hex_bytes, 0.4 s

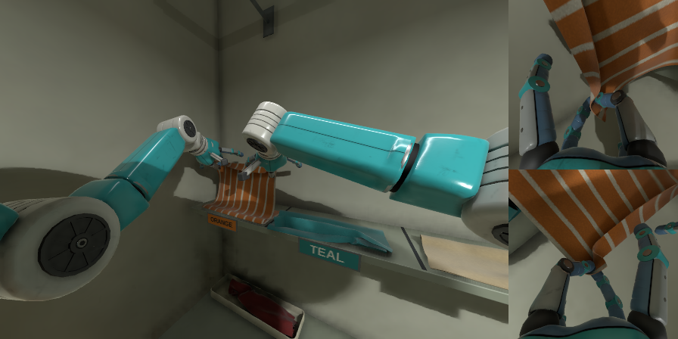R 55 40 501, 16 37 92, 6 -93 36, 0, tips 0 -7 120, 75 0 122, 0 2 118, -75 0 121. L -116 34 605, 32 37 87, 17 88 -44, 0, tips 0 5 120, 76 0 122, 0 -3 119, -83 0 119. Base. Head 8 6. Camera 1332, 0 11 99, 100 0 0

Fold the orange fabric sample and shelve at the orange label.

7A576F92283977A849FFF80080080080080080080080080080080080080989D92F7C180D80DFFF800800800800800800800800800800800800800800800800800
